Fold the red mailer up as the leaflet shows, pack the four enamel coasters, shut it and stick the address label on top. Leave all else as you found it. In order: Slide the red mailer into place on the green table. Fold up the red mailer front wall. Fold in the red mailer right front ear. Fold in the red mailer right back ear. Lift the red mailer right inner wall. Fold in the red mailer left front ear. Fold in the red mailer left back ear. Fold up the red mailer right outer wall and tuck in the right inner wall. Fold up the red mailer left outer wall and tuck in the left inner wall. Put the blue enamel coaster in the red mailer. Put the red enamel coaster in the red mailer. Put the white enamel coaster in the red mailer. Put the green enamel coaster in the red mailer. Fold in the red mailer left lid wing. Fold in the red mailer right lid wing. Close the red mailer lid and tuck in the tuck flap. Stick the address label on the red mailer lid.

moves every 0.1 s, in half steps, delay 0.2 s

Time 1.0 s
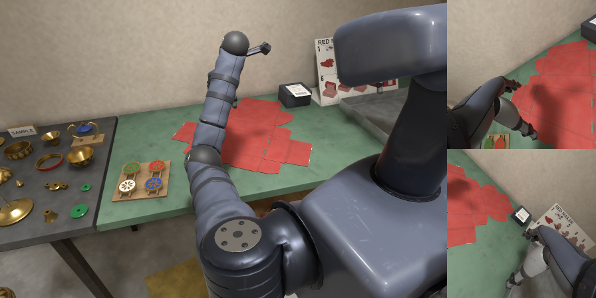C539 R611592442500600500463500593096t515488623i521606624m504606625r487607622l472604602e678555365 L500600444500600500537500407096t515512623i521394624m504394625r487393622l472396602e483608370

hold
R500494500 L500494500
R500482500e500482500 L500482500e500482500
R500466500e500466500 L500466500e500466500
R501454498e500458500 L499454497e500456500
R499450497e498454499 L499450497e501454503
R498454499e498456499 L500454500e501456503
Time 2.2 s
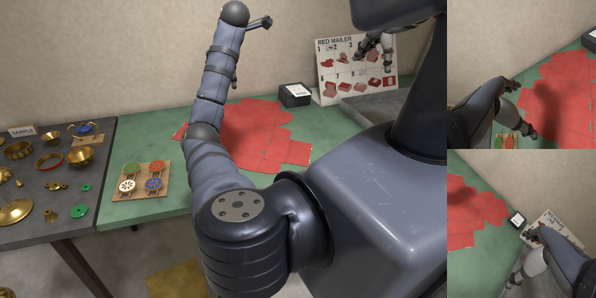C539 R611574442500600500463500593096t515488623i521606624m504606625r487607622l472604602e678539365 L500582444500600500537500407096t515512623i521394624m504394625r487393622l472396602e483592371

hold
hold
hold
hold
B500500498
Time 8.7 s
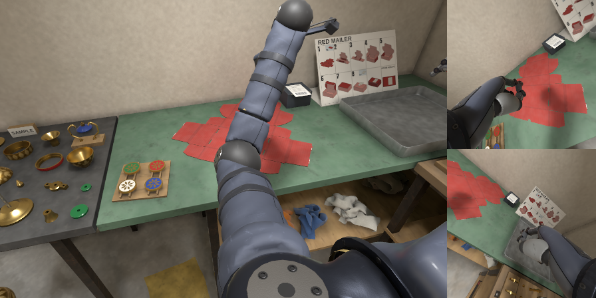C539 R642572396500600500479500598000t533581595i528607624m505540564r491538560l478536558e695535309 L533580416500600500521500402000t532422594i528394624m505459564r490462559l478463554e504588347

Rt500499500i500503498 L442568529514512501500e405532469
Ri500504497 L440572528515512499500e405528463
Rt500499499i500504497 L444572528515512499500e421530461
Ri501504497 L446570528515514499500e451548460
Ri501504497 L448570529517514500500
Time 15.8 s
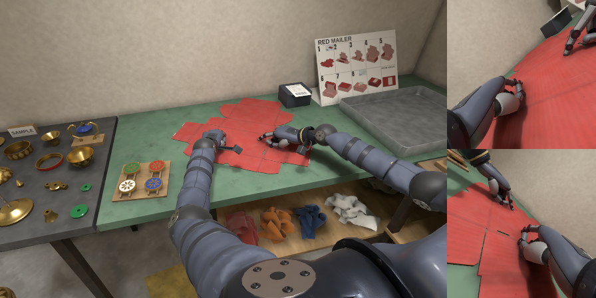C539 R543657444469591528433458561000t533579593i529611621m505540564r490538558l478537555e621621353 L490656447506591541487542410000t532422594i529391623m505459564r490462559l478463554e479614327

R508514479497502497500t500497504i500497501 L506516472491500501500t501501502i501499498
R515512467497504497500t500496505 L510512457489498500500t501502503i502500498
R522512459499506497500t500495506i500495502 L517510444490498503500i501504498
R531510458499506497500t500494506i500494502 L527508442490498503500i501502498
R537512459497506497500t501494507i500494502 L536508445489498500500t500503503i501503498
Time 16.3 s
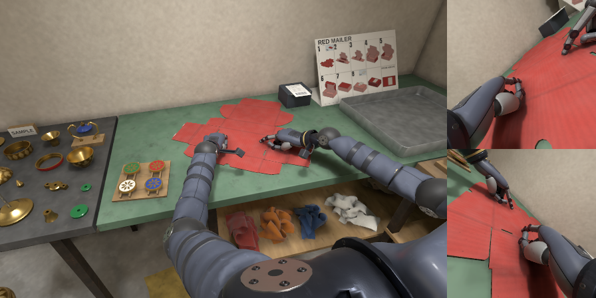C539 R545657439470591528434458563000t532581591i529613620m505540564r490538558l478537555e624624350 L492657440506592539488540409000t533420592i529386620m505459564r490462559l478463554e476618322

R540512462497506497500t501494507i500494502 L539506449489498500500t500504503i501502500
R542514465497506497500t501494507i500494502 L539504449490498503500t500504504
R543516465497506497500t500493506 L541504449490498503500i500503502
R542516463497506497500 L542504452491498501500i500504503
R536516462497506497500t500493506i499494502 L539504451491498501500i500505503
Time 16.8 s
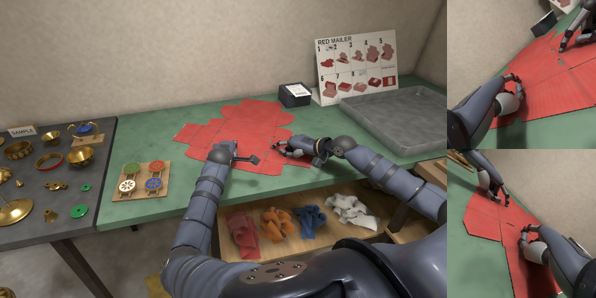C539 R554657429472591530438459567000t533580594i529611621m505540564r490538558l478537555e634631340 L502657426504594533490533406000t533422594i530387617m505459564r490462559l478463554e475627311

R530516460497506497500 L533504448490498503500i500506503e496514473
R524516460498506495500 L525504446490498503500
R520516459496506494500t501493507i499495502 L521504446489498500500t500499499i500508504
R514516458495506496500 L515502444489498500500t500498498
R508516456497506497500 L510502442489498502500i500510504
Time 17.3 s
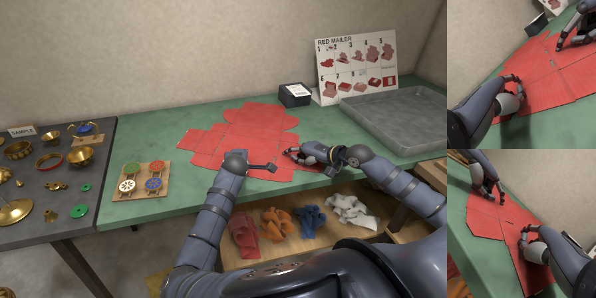C539 R562657419474591531441459570000t532578594i529610621m505540564r490538558l478537555e642636330 L510656411503596528492528404000t533424597i529385618m505459564r490462559l478463554e475632304

R505516455497506497500 L510504442490498503500i500510504
R504516457498506495500 L511506440491498501500i500510504
R504516457498506495500 L511508440489498500500i500510504
R505516455495506496500 L508508441487498501500i500509504
R504516452495506496500 L506508440489498502500i500510504
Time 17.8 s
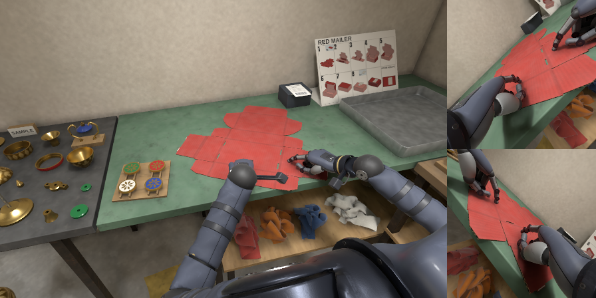C539 R564656407476592532445460573000t533578594i529610621m505540564r490538558l478537555e643640320 L513655396502597523494523403000t533422595i529386619m505459564r490462559l478463554e473635295

R505516455497506497500 L508508441489498502500i500512504
R504516463498504495500 L506506451489498502500i499513505
R502516473498504495500 L505508465i499514505
R501516486t500495506 L501510481491500501500i499514505
Ri499494502 L499510491i499515505
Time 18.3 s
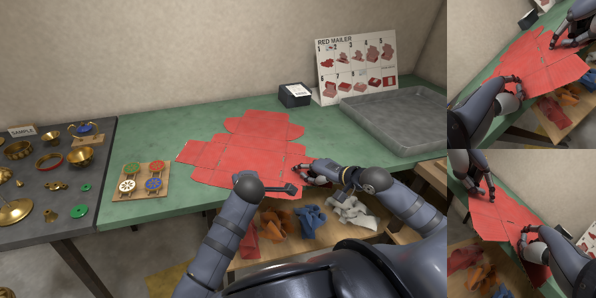C539 R564656396478592532448461576000t533577595i529610621m505540564r490538558l478537555e643644310 L515654382501598517497517402000t533422595i530386619m505459564r490462559l478463554e472637286

Li499516505
Rt501495505 Li499517505
R503510499 L500506496i499517505
R507478498497500497500 L494472500i499517505
R516446502497500497500 L484440509i499516505
R541446510499498497500t500501498i500499501 L462448537499502502500i499503501
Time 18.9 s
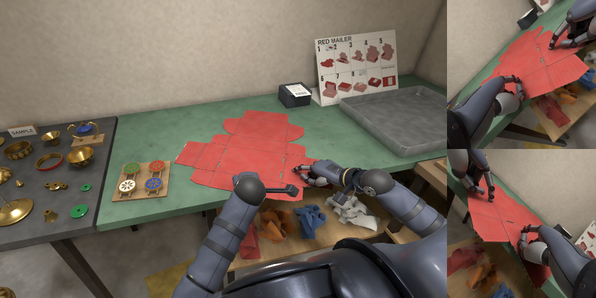C539 R564656395478592532449461576000t532577596i529610621m505540564r490538558l478537555e643644308 L516653380501599516497516401000t533422595i529389621m505459564r490462559l478463554e471637286

R569468516497496497500t500504495i501504499 L441478559502504501500i500491498
R583486519496494499500i501505498 L432496566504504500500i500489497
R583496519496494499500t500503497 L430500565504504500500i501490497
R568524513 L432500564504504500500
R548546510498498499500 L432500566504504500500
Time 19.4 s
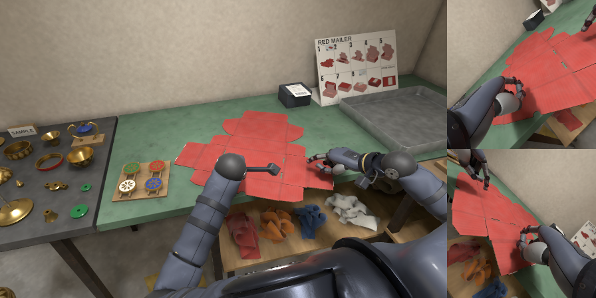C539 R578647398479593529445464576000t533576596i529608622m505540564r490538558l478537555e655638313 L504644391501599516494516401000t533422595i528396623m505459564r490462559l478463554e466631294

R526534506 L429502567504504500500
L428502569506504500500
L429500567506504500500
L432498566506502500500
L434498565504502500500
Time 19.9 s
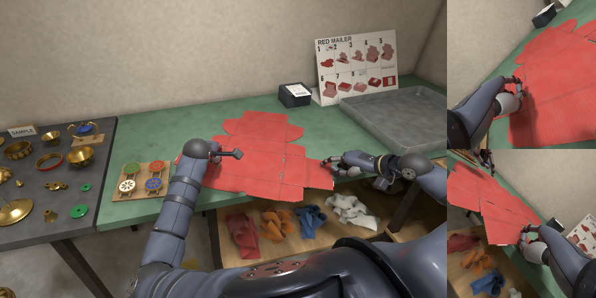C539 R590653400479594527444466575000t533578594i529610621m505540564r490538558l478537555e665633311 L487644409502598519490519402000t533422595i529391622m505459564r490462559l478463554e462623303

L437504563504504500500
R500502500 L448528551504504500500
R500504500 L465554536504502501500
R498518499 L482558519
R498532499 L495544507502500501500
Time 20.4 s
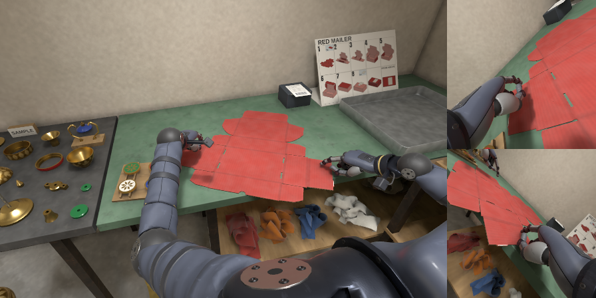C539 R590653400479594527444466575000t533578594i529610621m505540564r490538558l478537555e665633310 L467647428504597523487523404000t533422595i529391622m505459564r490462559l478463554e464615315

R500524500 L501526498
R503514499
R507510503 L505514491
R515508506 L514512482496498500500i500504502
R525508508 L520510469i500506502
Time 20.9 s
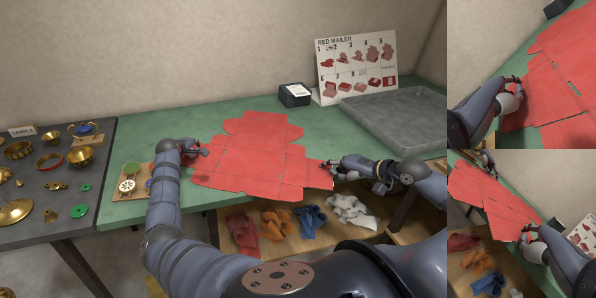C539 R589657400478593528444464575000t533578594i529614619m505540564r490538558l478537555e664634309 L465655430504597525487526404000t533422595i529387620m505459564r490462559l478463554e467615317

R531508508 L525510463496498500500i501507503
R529508507497502497500i498494503 L522510459495498502500
R527508508 L520510459493498502500i501508503
R525508508497502497500i497493503 L519510458494498500500i501509503
R524510505i497491504 L520510459494498500500i502510504
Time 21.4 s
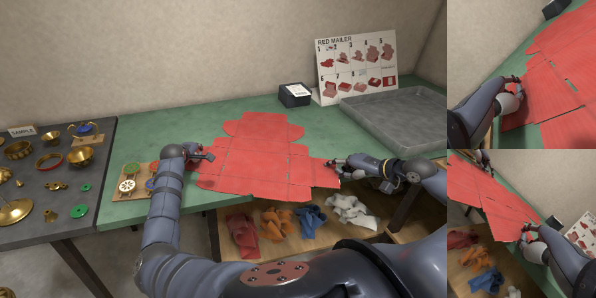C539 R595657401478593528444464575000t533578594i530615619m505540564r490538558l478537555e669631309 L469655423503597525489525404000t533422595i528385619m505459564r490462559l478463554e464621309

R522510504497502497500i497490504 L519510456493498502500i502511504
R521508506i497489504 L517510455493498502500i502511504
R517510507497502497500i497489504 L517510455i501512504e486508464
R515510506i498488505 L515512456494498500500i501512504e486506464
R516512504497504497500i498487505 L517510457i501512504
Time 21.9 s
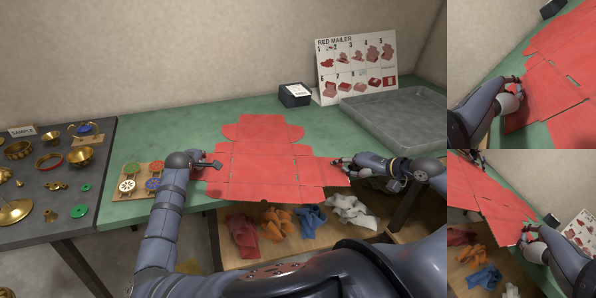C539 R600657402479593529445464575000t533578594i529615619m505540564r490538558l478537555e673628308 L472654413502597524492524403000t533422595i529387620m505459564r490462559l478463554e461625299

R513512505 L517510455493498502500i501512504
R509512504i497489504 L516510455491498501500
R507514503495502496500i497489504 L511512455491498501500i501511503
R506514502 L510512452
R503514503495502496500 L511512450493498502500
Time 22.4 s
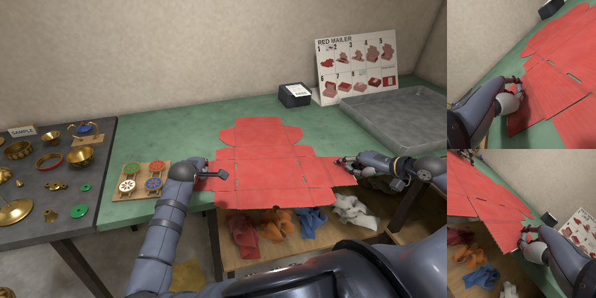C539 R603656404479593530446463576000t533578594i529612621m505540564r490538558l478537555e674627308 L475654400502597523496523403000t533422595i529390621m505459564r490462559l478463554e458627289

R503514503i497489503 L511512450
R503514503495502496500 L510512452492498499500i500510503
Ri498489503 L508512452491498501500
Ri498487503 L508512452493498502500
R500514500493502495500 L507514460493498502500i499510503
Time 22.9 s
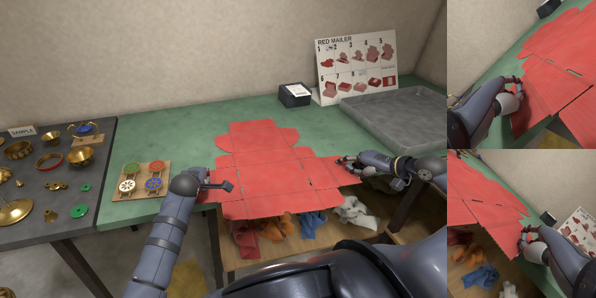C539 R604656404479593530447463576000t533578594i528611621m505540564r490538558l478537555e674627307 L477654389501598522498522402000t533422595i530391621m505459564r490462559l478463554e456627278

L505514472i498510503
Ri499487504 L502514484
hold
Ri499487504 Li497511504
Ri499488504 L500512496494500500500
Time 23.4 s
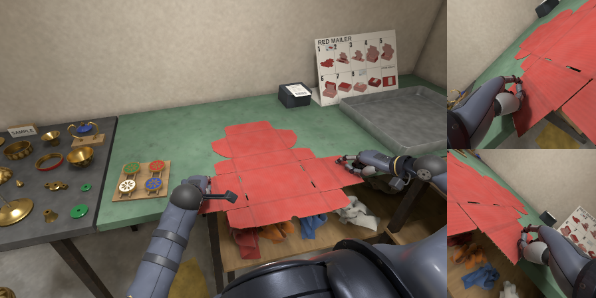C539 R604656404479593530448463577000t533578594i528609621m505540564r490538558l478537555e673628308 L478654380500598521500521402000t533422595i530389621m505459564r490462559l478463554e455627271

Li497512504
Ri499489503
R502516501 Li497513504
R499516508i499490503 L498512506
R497510514 L498506512493500502500i497513504
R499482508496494494500i498491503 L501474515489502500500i497512503
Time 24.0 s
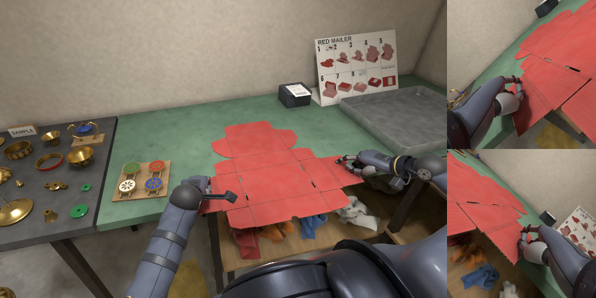C539 R604656405479593530448463577000t533578594i529608622m505540564r490538558l478537555e673628308 L478654380501598520499520402000t533422595i530389621m505459564r490462559l478463554e454627271

R503456499496484494500 L507444522485508501500
R502458490499474497500i499499501 L516442532480518501500i499500500
R502478484500466500500i501508498 L522462537475524499500i501491498
R502492484500462500500i501509497 L525474542473526498500i502490497
R499496485502462501500i501508497 L525478546475528499500i502492498
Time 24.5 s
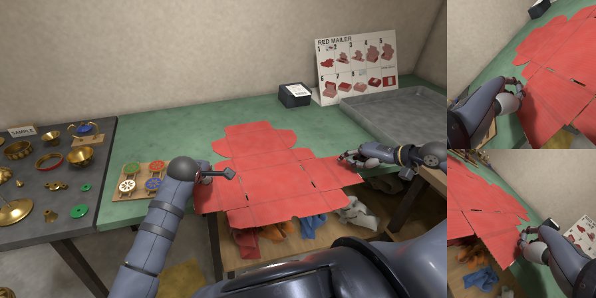C539 R603649404476594526436465568000t533578594i527600625m505540564r490538558l478537555e679621313 L480644386501600508490508401000t533422595i527400624m505459564r490462559l478463554e452623283

R494498483504464501500 L522484547479530498500
R489498479506464500500 L519488544484532498500
R478498468511464500500 L516492541488534498500
R464502456515468499500 L513496537493536497500
R443506442525478497500 L510502534497538497500
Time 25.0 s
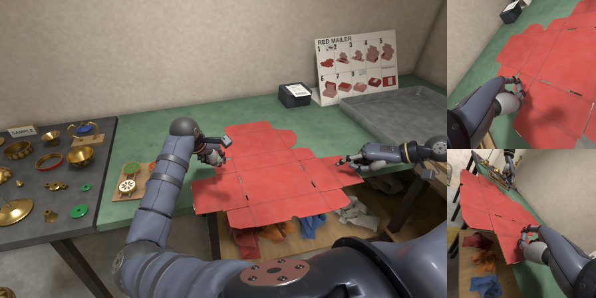C539 R601648398469593520416463540000t533578594i529610621m505540564r490538558l478537555e685611317 L487639397502599486462488408000t533422595i529390622m505459564r490462559l478463554e457615308

R429508429533486498500e494526466 L509504531500538496500
R425508422537490499500e487536456 L510504530500536496500
R426508420537492499500e479544449 L512506530500536496500
R426506420535492499500e465556441 L514508531501536496500
R425504422530492494500e448566435 L516512532501536496500
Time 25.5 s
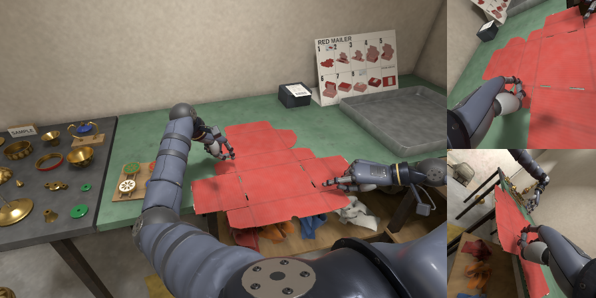C539 R584649381466585540410458514000t533578594i529610621m505540564r490538558l478537555e683617311 L490640406500599483431487429000t533422595i529390622m505459564r490462559l478463554e464608322

R424496425518494486500e421576444 L514530531501532496500
R425488432503500475500 L513548528501526496500
R431484445493504469500 L507550516501514498500
R439490457489504468500 L500538504
R455528467500504478500 L498522499i500499499
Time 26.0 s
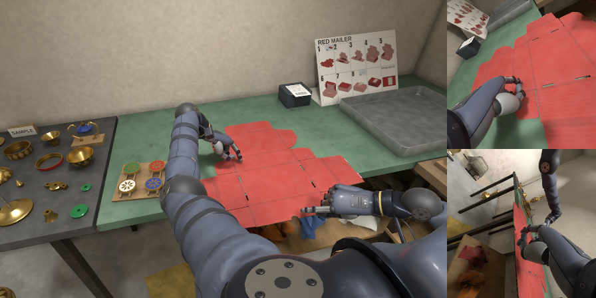C539 R563648361476582552405470504000t533578594i529610621m505540564r490538558l478537555e664637296 L494648414499599483413491452000t533422595i529390622m505459564r490462559l478463554e476599335

R470566482513504490500 Li499499499
R484562509516502498500 Li498501500
R491530535514500503500 L502516501i498503501
R493492536507498503500 Li498503501
R494458526 Li498503501
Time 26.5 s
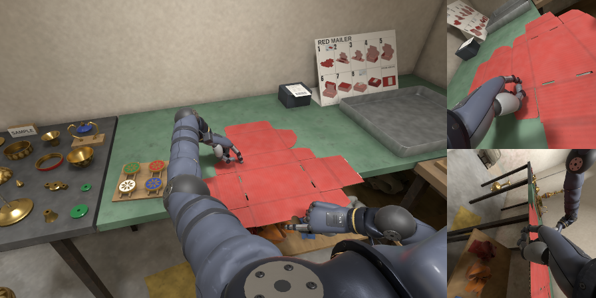C539 R554658358489581557402482506000t533578594i529610621m505540564r490538558l478537555e648644292 L494650414501599485413493452000t533422595i530388620m505459564r490462559l478463554e478599336

R496424522
R495400528e456506564
R493390545e441502586 Li498504502
R488390558i498501500e433490605
R485400567
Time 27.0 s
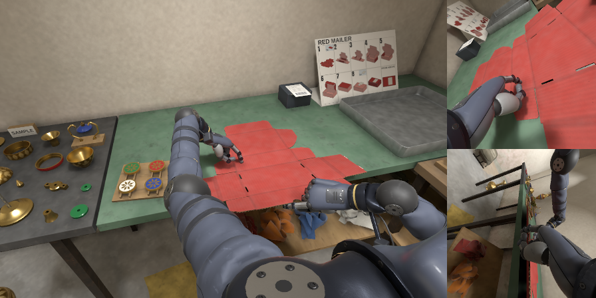C539 R553640365487580559402481504000t533578594i530609622m505540564r490538558l478537555e643645303 L494650415501599485413494452000t533422595i529389620m505459564r490462559l478463554e478599336

R484414575i497501500 Li498505502
R481426583e459452606
R478436590i497501499e473442603
R477450603e473442586 Li499506502
R479466599i496502499
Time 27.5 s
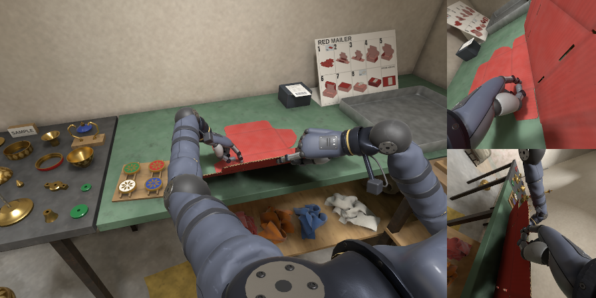C539 R548614383487579559402481504000t533578594i530609622m505540563r490538558l478537555e629638332 L494650415501599486413494452000t533422595i528389621m505459564r490462559l478463554e478599336

R496502533i495502499 Li500506503
R512536453 Li501506503
R518546415i499500500 Li499507503
R519552413i502500501 Li499505502
R517562417
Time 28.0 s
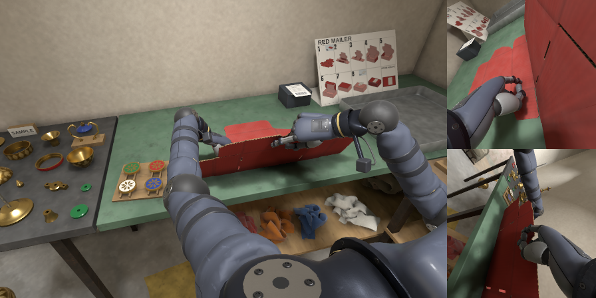C539 R547612388487580559402481505000t533578594i526610621m505540564r490538558l478537555e627632341 L494650415501599486413494452000t533422595i529389621m505459564r490462559l478463554e478599336

R517570423e542538409 L499514497498502506500
R517576427i501499500 L500500496506508500500
R518582432 L503482493517514494500
R514588441496500499500 L509466488523518490500i500504501
R511594450493500497500 L514462480523520490500i500499499
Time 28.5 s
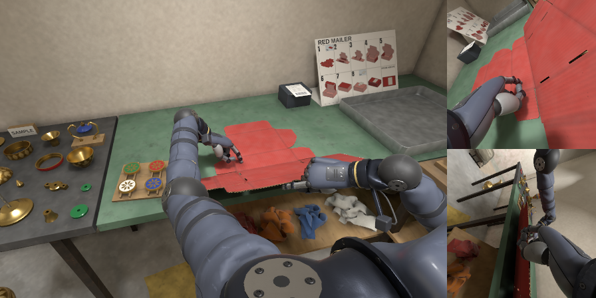C539 R552631366488580559402481505000t533578594i528610622m505540564r490538558l478537555e639642318 L494649415503599490411498455000t533422595i528392623m505459564r490462559l478463554e477600335

R509596465493500497500 L526472461513520494500i500497498
R505590481 L537488444503520497500
R503556493497500501500 L536510441500516500500
L527532448500512500500
L515554467i500499500
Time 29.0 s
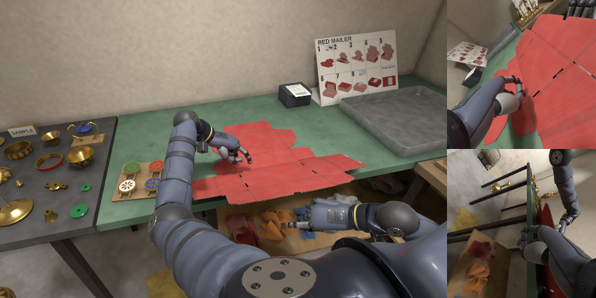C539 R554656356489583555402483506000t533578594i529610621m505540564r490538558l478537555e651643298 L501642405508600503404509473000t533422595i528391621m505459564r490462559l478463554e470609325

R500500500 L503566486498502499500
L501546496
Li500502501
L502516501i500504502
L502516501
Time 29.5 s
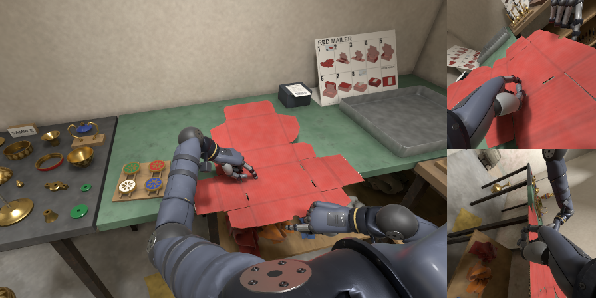C539 R554656356488583555402482506000t533578594i529610621m505540564r490538558l478537555e652643297 L504652399510599503403511477000t533422595i528387620m505459564r490462559l478463554e470617319

Li500505502
hold
Li500506502
R500500504
Li500506503
Li500507503
hold
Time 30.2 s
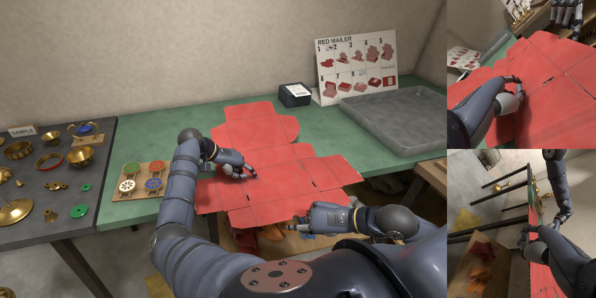C539 R554656356488583555402482506000t533578594i529610621m505540564r490538558l478537555e652643297 L504652399512599503403512477000t533422595i529388620m505459564r490462559l478463554e470617319

hold
R488508515504498500500 L500520500i500507503
R477512525510498502500 L500522500i500508503
R482490523
R491462518 L503522499i500508503
R495440524496500499500
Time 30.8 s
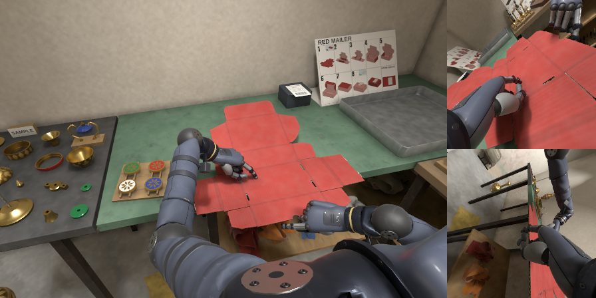C539 R552657359488580558402482505000t533578594i529610621m505540564r490538558l478537555e650643298 L504653399512599503404513477000t533422595i529388621m505459564r490462559l478463554e470617319

R494430538492500499500 Li499508503
R490436552487502499500e456496575
R489450562484502498500e451492577
R487468566481502495500i496502499
R486482570479504494500i496502499 Li501509503
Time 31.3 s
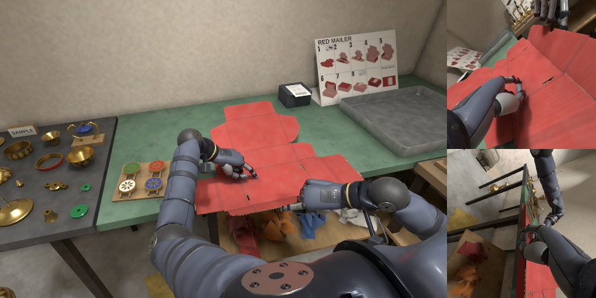C539 R550643366488583554402483504000t533578594i532608622m505540564r490538558l478537555e643643312 L504653399512599503404513477000t533422595i528388621m505459564r490462559l478463554e470617319

R487496568478504496500
R487508561480502496500i495501500
R489516556482502495500i494501500 Li500510503
R490520548482504495500
R492524538486504497500i494501500 Li500510503
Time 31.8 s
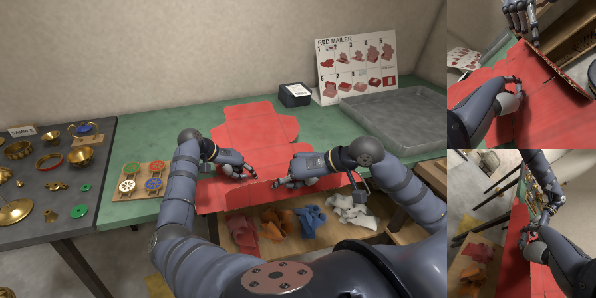C539 R547639381491592538401488506000t533578594i531610621m505540564r490538558l478537555e633638330 L504653399513599503404513477000t533422595i529389621m505459564r490462559l478463554e470617319

R495526530490502498500 Li500511503
R498522521494504498500
R499516513
R502494490494506493500i494500501 Li502510503
R512468468490504494500i494499501 Li502511503
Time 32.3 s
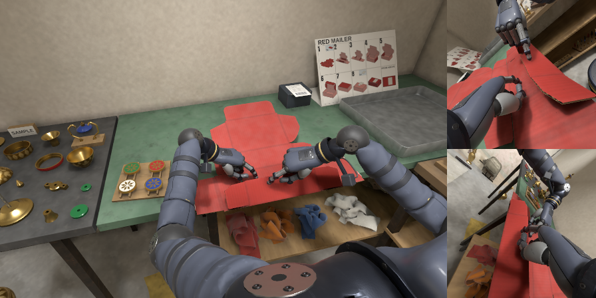C539 R545642387492596528401489507000t533578594i530611621m505540564r490538558l478537555e629636335 L505652399512599504404513477000t533422595i527390621m505459564r490462559l478463554e470617319

R540448468489502502500i497498501e515498499
R573442477487502510500i498500500e542498493 Li500512504
R596458484489498511500i499500500e565498482 Li500512504
R603480489492494510500i502499500 Li500512504
R606494492495492509500i504499500 Li500513504
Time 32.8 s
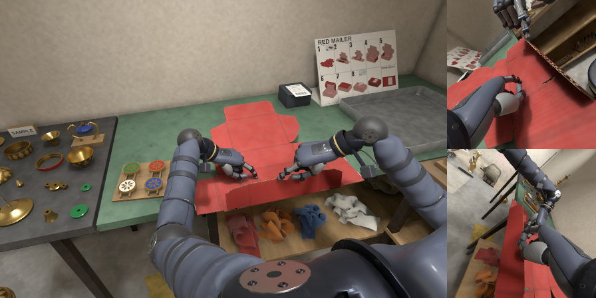C539 R554632380489597520401487508000t533578594i525610622m505540564r490538558l478537555e634635335 L504653399513599503404513477000t533422595i529389620m505459564r490462559l478463554e470617319

R609500495499492508500i504499500
R612504494501492509500e581492441 Li499513505
R610510493501492509500e569494432
R594526491510498513500e556502412 Li499514505
R573544490521504512500e535512389
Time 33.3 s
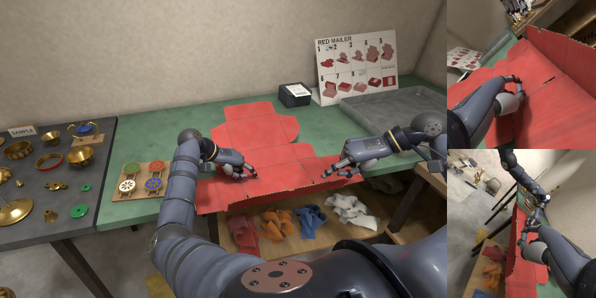C539 R583629377478596517403477502000t533578594i528610621m505540564r490538558l478537555e656634322 L505653399513599503404513477000t533422595i529389621m505459564r490462559l478463554e470617319

R548556487528508511500
R524556488530510512500
R511536494519508507500
hold
hold
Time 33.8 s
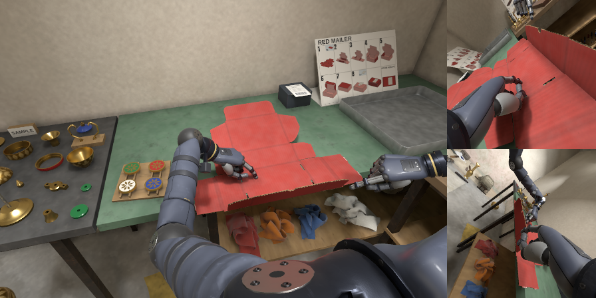C539 R599640374468587537406466499000t533578594i528609622m505540564r490538558l478537555e662638293 L505652399513599503404513477000t533422595i529390622m505459564r490462559l478463554e470617319

R499502504
Li499513503
hold
R497520507
R493552519
